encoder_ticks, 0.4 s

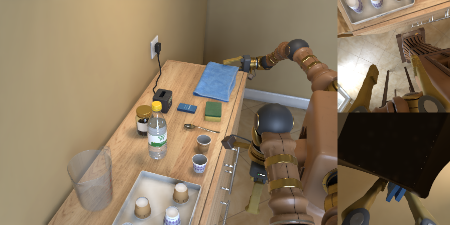R joints 113 63 -18 53 91 -83 127, 480 -670 9, 94 34 -5, -1 17 99, 18. L joints 130 66 98 129 132 111 -107, 258 268 196, 0 0 -100, 0 -100 0, 80. Torso joints 210. Camera 297 794 789, 25 -76 -60, -95 -32 0
3332,2762,1842,2653,3080,1108,3496,18,3528,2798,3160,3521,3551,3308,828,80,210

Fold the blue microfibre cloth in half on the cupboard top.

3340,2762,1836,2655,3077,1109,3496,18,3528,2799,3160,3521,3551,3308,828,80,210
